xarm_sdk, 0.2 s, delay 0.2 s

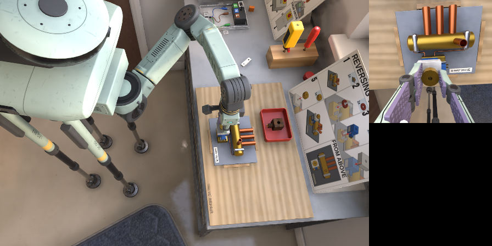R 580 -14 107, 0 0 -100, 19 -98 0, 27. Base. Camera 510 -438 1053, -7 39 -92, 98 17 0
arm.set_servo_cartesian([580.2, -14.2, 107.4, 179.9, -0.1, 10.7])
arm.set_gripper_position(193)
base.move(0.0, 0.0, 0.0)

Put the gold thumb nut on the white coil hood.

arm.set_servo_cartesian([580.0, -13.2, 106.8, 180.3, -0.1, -1.3])
arm.set_gripper_position(151)
base.move(-0.1, 0.1, 0.0)
